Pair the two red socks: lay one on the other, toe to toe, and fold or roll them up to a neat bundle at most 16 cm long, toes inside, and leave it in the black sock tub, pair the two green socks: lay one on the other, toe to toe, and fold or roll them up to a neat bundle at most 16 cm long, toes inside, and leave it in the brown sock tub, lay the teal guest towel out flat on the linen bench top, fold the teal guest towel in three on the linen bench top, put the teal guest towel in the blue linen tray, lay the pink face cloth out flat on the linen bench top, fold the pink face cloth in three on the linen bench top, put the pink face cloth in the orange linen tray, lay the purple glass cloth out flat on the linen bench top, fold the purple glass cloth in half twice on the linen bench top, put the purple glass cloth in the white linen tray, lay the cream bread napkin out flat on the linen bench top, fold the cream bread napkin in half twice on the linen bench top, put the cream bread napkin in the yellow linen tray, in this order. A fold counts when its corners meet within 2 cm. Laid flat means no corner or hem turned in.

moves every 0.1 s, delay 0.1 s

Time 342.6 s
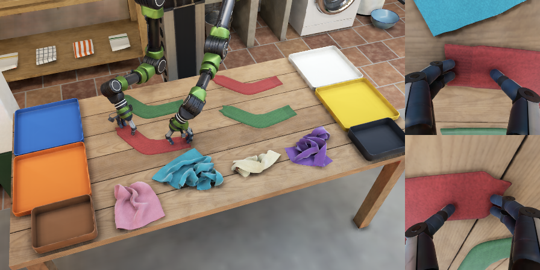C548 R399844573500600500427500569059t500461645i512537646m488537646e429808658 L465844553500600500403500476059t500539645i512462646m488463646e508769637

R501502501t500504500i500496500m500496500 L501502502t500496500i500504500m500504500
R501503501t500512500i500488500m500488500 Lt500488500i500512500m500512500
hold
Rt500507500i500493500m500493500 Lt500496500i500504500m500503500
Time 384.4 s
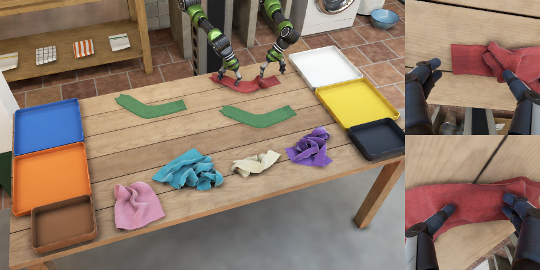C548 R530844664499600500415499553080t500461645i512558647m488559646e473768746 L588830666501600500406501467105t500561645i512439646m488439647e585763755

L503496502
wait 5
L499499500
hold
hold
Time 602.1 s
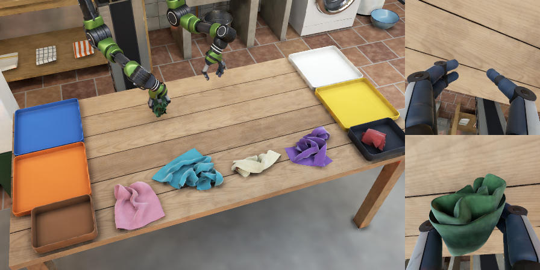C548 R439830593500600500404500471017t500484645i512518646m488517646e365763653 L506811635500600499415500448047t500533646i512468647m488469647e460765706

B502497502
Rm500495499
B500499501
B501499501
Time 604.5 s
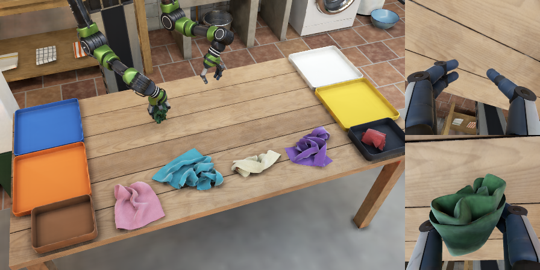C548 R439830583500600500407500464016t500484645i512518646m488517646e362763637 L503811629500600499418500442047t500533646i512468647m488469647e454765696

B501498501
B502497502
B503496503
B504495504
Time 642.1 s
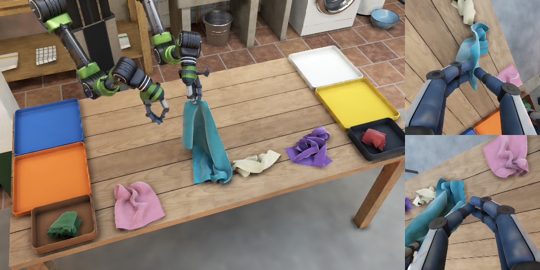C548 R451763510519595476402518492000t500496645i512504647m488504647e376769569 L485763537519595475470482406003t500511646i512491647m488490647e449769626

hold
hold
hold
hold
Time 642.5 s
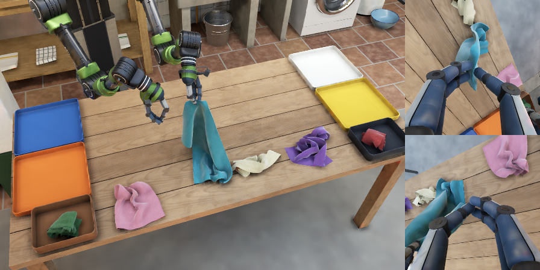C548 R451763510519595476402518492000t500496645i512504647m488504647e376769569 L485763537519595475470482406003t500511646i512491647m488490647e449769626

hold
hold
hold
hold
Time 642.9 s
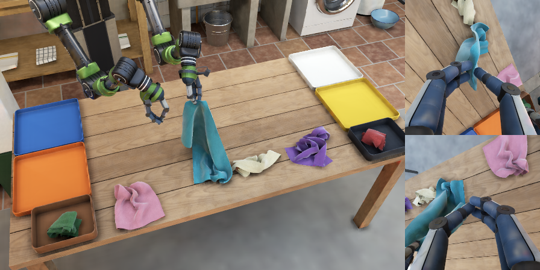C548 R451763510519595476402518492000t500496645i512504647m488504647e376769569 L485763537519595475470482406003t500511646i512491647m488490647e449769626

hold
hold
hold
hold
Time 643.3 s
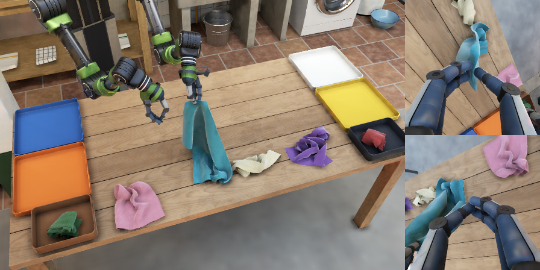C548 R451763510519595476402518492000t500496645i512504647m488504647e376769569 L485763537519595475470482406003t500511646i512491647m488490647e449769626

hold
hold
hold
hold
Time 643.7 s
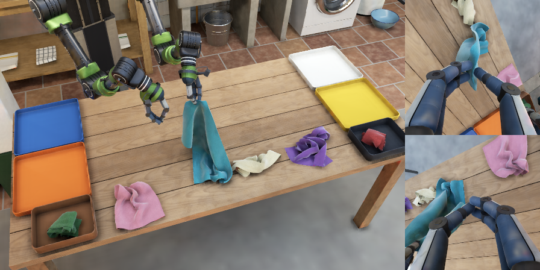C548 R451763510519595476402518492000t500496645i512504647m488504647e376769569 L485763537519595475470482406003t500511646i512491647m488490647e449769626

hold
hold
hold
hold
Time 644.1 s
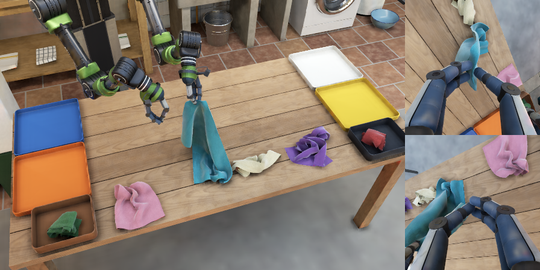C548 R451763510519595476402518492000t500496645i512504647m488504647e376769569 L485763537519595475470482406003t500511646i512491647m488490647e449769626

hold
hold
hold
hold
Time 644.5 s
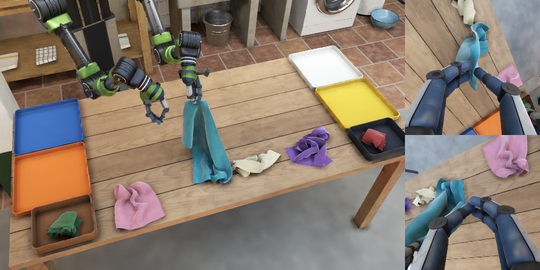C548 R451763510519595476402518492000t500496645i512504647m488504647e376769569 L485763537519595475470482406003t500511646i512491647m488490647e449769626

hold
hold
hold
hold
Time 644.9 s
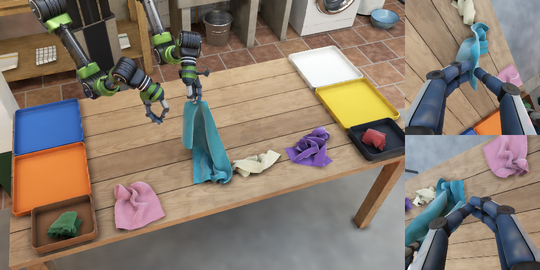C548 R451763510519595476402518492000t500496645i512504647m488504647e376769569 L485763537519595475470482406003t500511646i512491647m488490647e449769626

hold
hold
hold
hold
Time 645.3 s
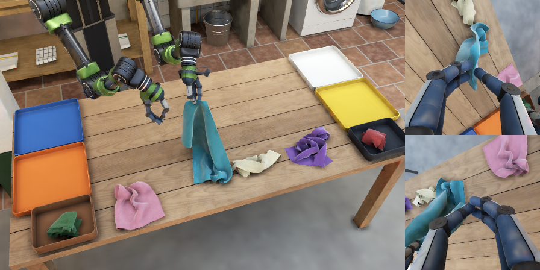C548 R451763510519595476402518492000t500496645i512504647m488504647e376769569 L485763537519595475470482406003t500511646i512491647m488490647e449769626

hold
hold
hold
hold
hold
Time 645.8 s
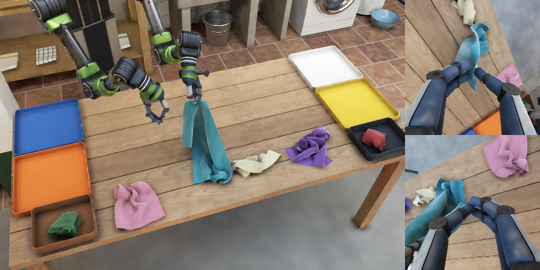C548 R451763510519595476402518492000t500496645i512504647m488504647e376769569 L485763537519595475470482406003t500511646i512491647m488490647e449769626

hold
hold
hold
hold
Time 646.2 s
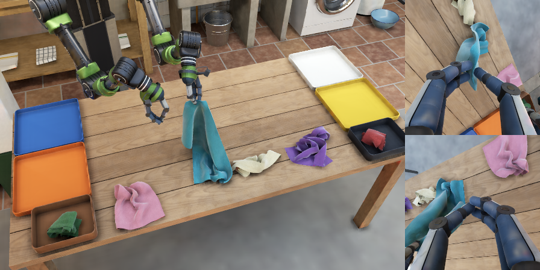C548 R451763510519595476402518492000t500496645i512504647m488504647e376769569 L485763537519595475470482406003t500511646i512491647m488490647e449769626

hold
hold
hold
hold
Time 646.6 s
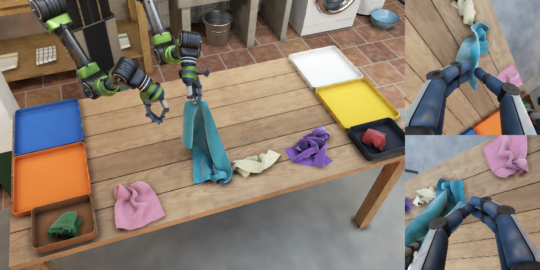C548 R451763510519595476402518492000t500496645i512504647m488504647e376769569 L485763537519595475470482406003t500511646i512491647m488490647e449769626

hold
hold
hold
hold
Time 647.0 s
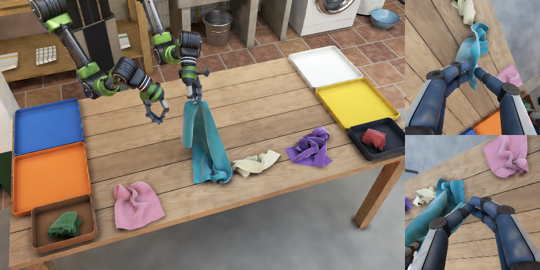C548 R451763510519595476402518492000t500496645i512504647m488504647e376769569 L485763537519595475470482406003t500511646i512491647m488490647e449769626

hold
hold
hold
hold
hold
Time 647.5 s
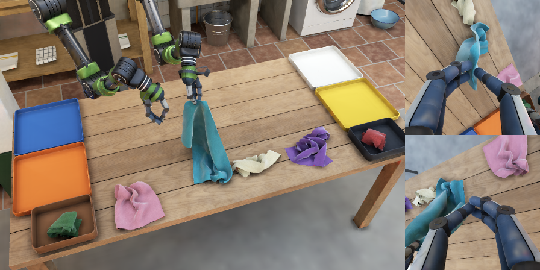C548 R451763510519595476402518492000t500496645i512504647m488504647e376769569 L485763537519595475470482406003t500511646i512491647m488490647e449769626

hold
hold
hold
hold
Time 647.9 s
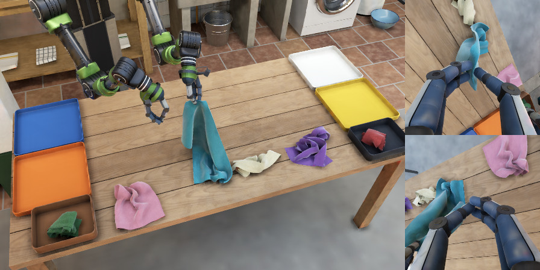C548 R451763510519595476402518492000t500496645i512504647m488504647e376769569 L485763537519595475470482406003t500511646i512491647m488490647e449769626

hold
hold
hold
hold
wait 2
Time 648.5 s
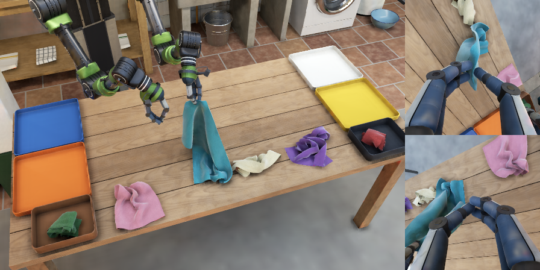C548 R451763510519595476402518492000t500496645i512504647m488504647e376769569 L485763537519595475470482406003t500511646i512491647m488490647e449769626

hold
hold
hold
hold
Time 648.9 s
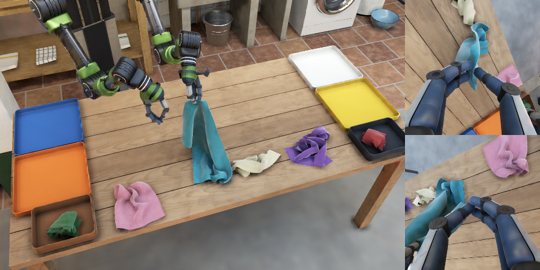C548 R451763510519595476402518492000t500496645i512504647m488504647e376769569 L485763537519595475470482406003t500511646i512491647m488490647e449769626

hold
hold
hold
hold
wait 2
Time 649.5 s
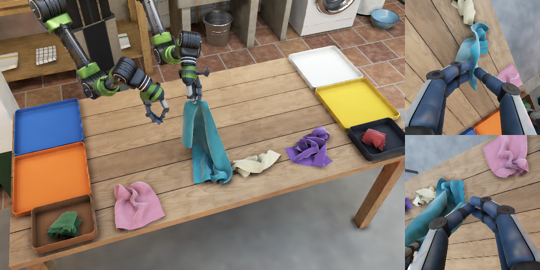C548 R451763510519595476402518492000t500496645i512504647m488504647e376769569 L485763537519595475470482406003t500511646i512491647m488490647e449769626

hold
hold
hold
hold
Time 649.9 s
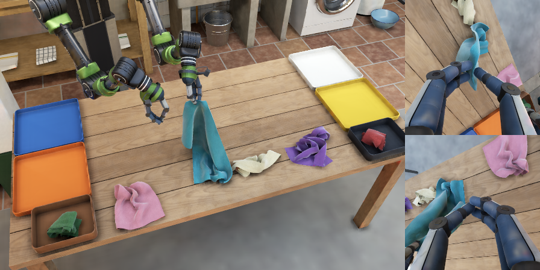C548 R451763510519595476402518492000t500496645i512504647m488504647e376769569 L485763537519595475470482406003t500511646i512491647m488490647e449769626

hold
hold
hold
hold
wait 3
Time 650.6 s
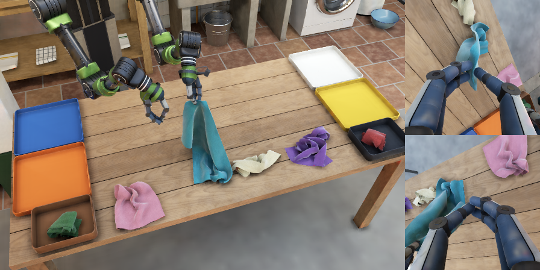C548 R451763510519595476402518492000t500496645i512504647m488504647e376769569 L485763537519595475470482406003t500511646i512491647m488490647e449769626

hold
hold
hold
hold
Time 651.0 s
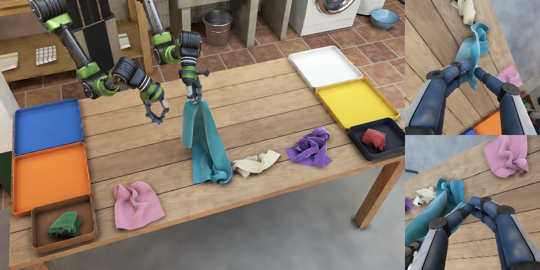C548 R451763510519595476402518492000t500496645i512504647m488504647e376769569 L485763537519595475470482406003t500511646i512491647m488490647e449769626

hold
hold
hold
hold
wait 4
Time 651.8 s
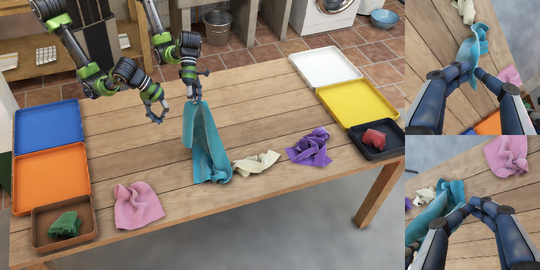C548 R451763510519595476402518492000t500496645i512504647m488504647e376769569 L485763537519595475470482406003t500511646i512491647m488490647e449769626

hold
hold
hold
hold
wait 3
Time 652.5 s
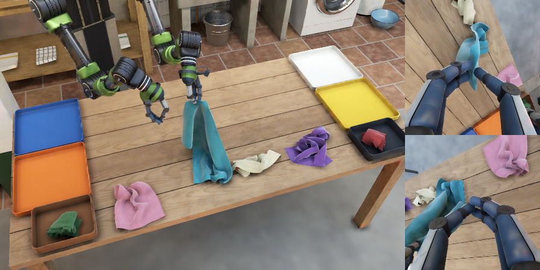C548 R451763510519595476402518492000t500496645i512504647m488504647e376769569 L485763537519595475470482406003t500511646i512491647m488490647e449769626

hold
hold
hold
hold
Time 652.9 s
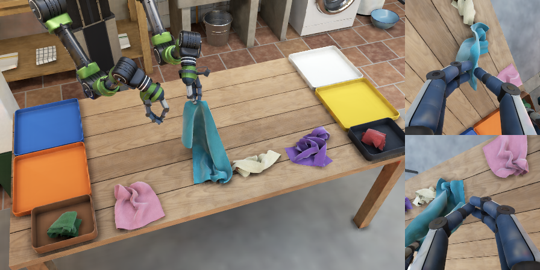C548 R451763510519595476402518492000t500496645i512504647m488504647e376769569 L485763537519595475470482406003t500511646i512491647m488490647e449769626

hold
hold
hold
hold
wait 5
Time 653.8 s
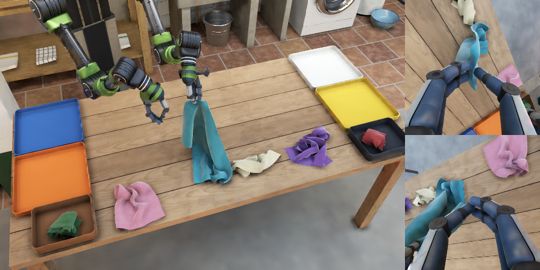C548 R451763510519595476402518492000t500496645i512504647m488504647e376769569 L485763537519595475470482406003t500511646i512491647m488490647e449769626

hold
hold
hold
hold
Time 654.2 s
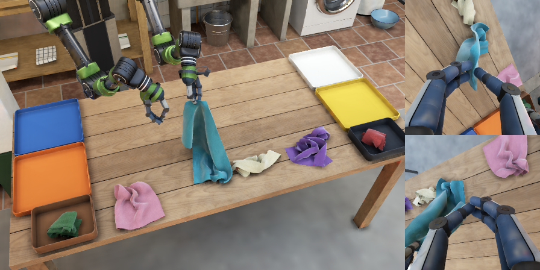C548 R451763510519595476402518492000t500496645i512504647m488504647e376769569 L485763537519595475470482406003t500511646i512491647m488490647e449769626

hold
hold
hold
hold
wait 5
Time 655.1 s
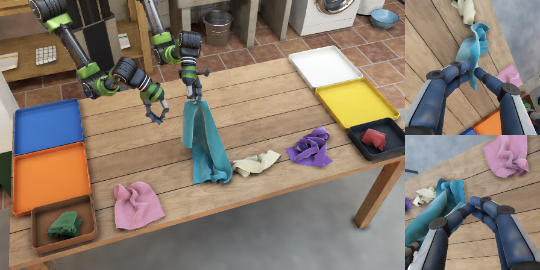C548 R451763510519595476402518492000t500496645i512504647m488504647e376769569 L485763537519595475470482406003t500511646i512491647m488490647e449769626

hold
hold
hold
hold
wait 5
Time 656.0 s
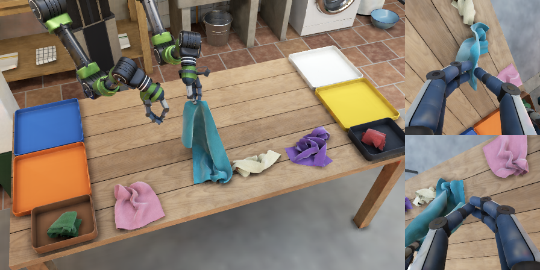C548 R451763510519595476402518492000t500496645i512504647m488504647e376769569 L485763537519595475470482406003t500511646i512491647m488490647e449769626

hold
hold
hold
hold
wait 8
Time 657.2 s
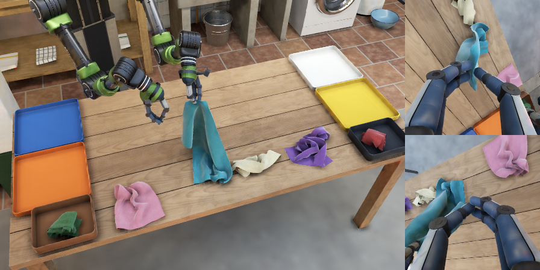C548 R451763510519595476402518492000t500496645i512504647m488504647e376769569 L485763537519595475470482406003t500511646i512491647m488490647e449769626

hold
hold
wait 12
R497507504497497498500t500501499i500500499m500500499
R494515507493493497500t500489501i500511501m500511501
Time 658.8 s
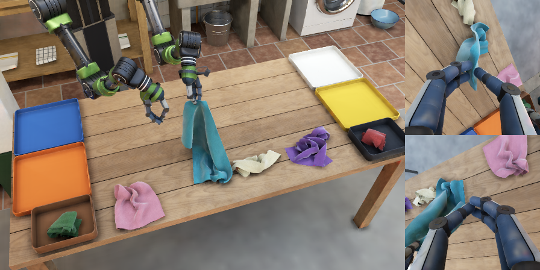C548 R451763510519595476402518492000t500496645i512504647m488504647e376769569 L485763537519595475470482406003t500511646i512491647m488490647e449769626

R490525511489489495500t500474501i500524501m500523501
R487531514486486494500t500470501i500528501m500527501
R486534518485485494500t500475499i500525499m500525499
R485535520484484494500i500515499
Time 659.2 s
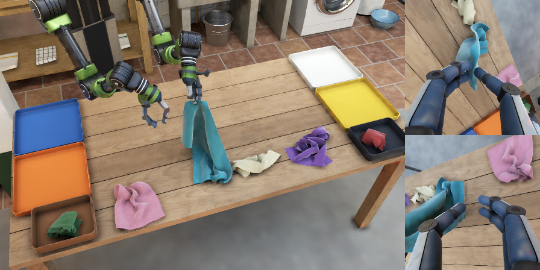C548 R449770512526591469404521481031t500475647i512523648m488522648e370776575 L485763537519595475470482406003t500511646i512491647m488490647e449769626

R486533521484483494500t500494499m500508499
R487531522484483494500
R490527522484483494500
R492524523484483493500
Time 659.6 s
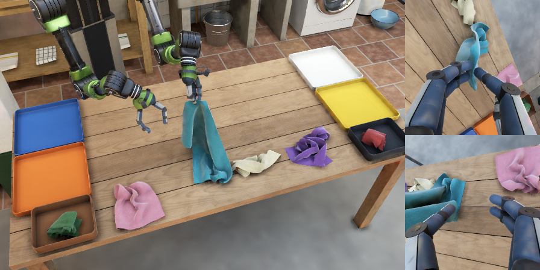C548 R444781518539583460411522460059t500461645i512537647m488537647e358786587 L485763537519595475470482406003t500511646i512491647m488490647e449769626

R495521522484483493500
R498519522484483494500
R500519522484483494500
R501520523484483493500
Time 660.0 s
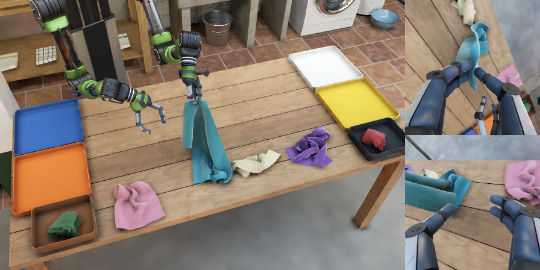C548 R443788525553572454422519440059t500461645i512537647m488537647e348791597 L485763537519595475470482406003t500511646i512491647m488490647e449769626

R502524524485482493500
R502526524485482492500
R503529524486483492500
R503531525487484491500
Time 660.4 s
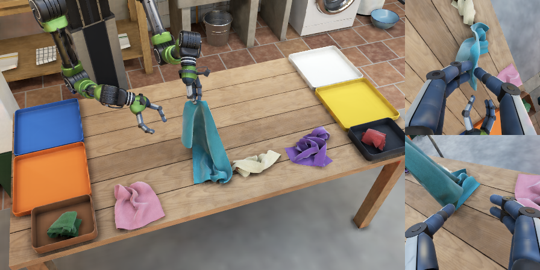C548 R444795532566559455437512424059t500461645i512537647m488537647e341793605 L485763537519595475470482406003t500511646i512491647m488490647e449769626

R503532525487485491500
R503533525488485490500
R503534523488486490500
R503534521489488490500
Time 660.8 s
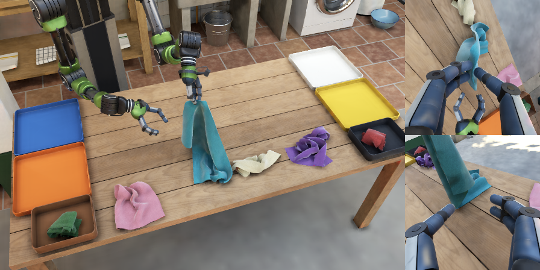C548 R445805540579546460452506412059t500461645i512537647m488537647e335793611 L485763537519595475470482406003t500511646i512491647m488490647e449769626

R502529517491490491500
R501521513493493492500
R500513508
R500506505
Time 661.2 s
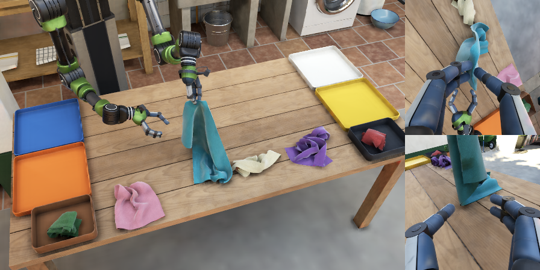C548 R446815546588533466463501407059t500461645i512537647m488537647e333793613 L485763537519595475470482406003t500511646i512491647m488490647e449769626

hold
hold
hold
R509497498499503498500
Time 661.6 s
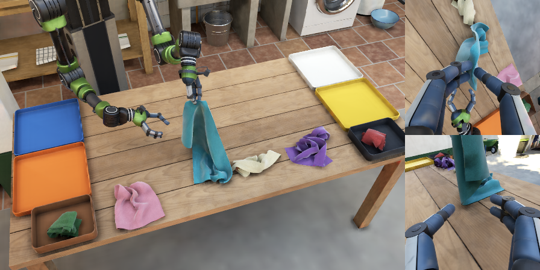C548 R447816547589531466465500406059t500461645i512537647m488537647e333793613 L485763537519595475470482406003t500511646i512491647m488490647e449769626

R520494494498507496500
R531490491497512493500
R537488489496516491500
R538487490496519491500
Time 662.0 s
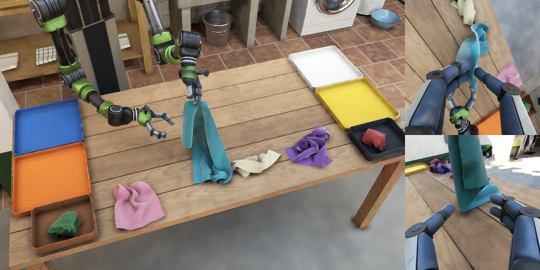C548 R453814544587526458457500410059t500461645i512537647m488537647e334793612 L485763537519595475470482406003t500511646i512491647m488490647e449769626

R537488492496520491500
R533489495496521492500
R529491497497521493500
R525493500497522494500
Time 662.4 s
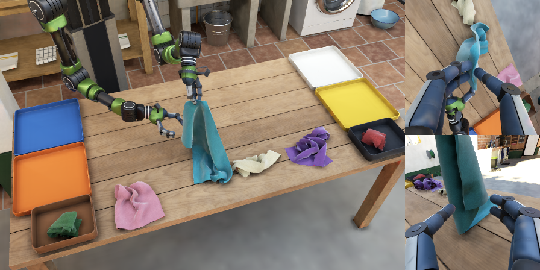C548 R465811541578515439438502421059t500461645i512537647m488537647e338793610 L485763537519595475470482406003t500511646i512491647m488490647e449769626

R521495503498522495500
R516498507498522496500
R512499510498522497500
R507502514498522499500
